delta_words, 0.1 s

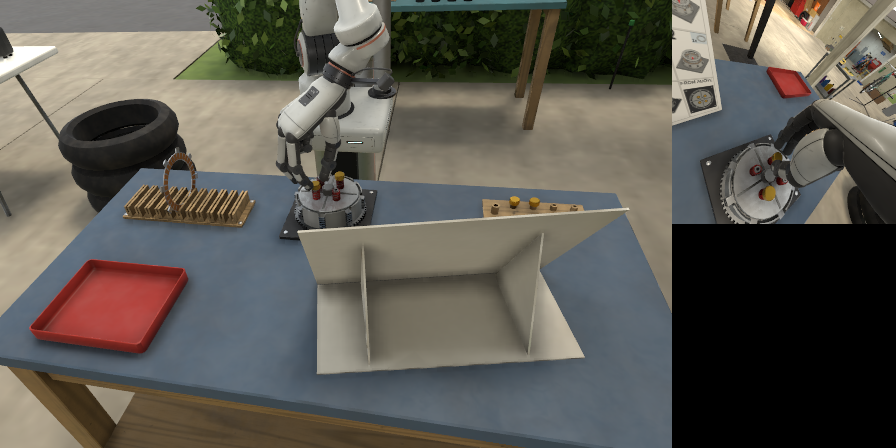R -80 517 785, 1 100 -1, -90 0 -43, 19, tips 22 46 177, 34 87 178, 9 87 178, -14 57 94, -30 55 85. Base. Camera 636, -4 64 77, 100 7 0

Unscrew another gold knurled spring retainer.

R down 2 near 1 tipaway 1 cw 25 close 1t500500500m500500500r500500500l500500500 B500500500
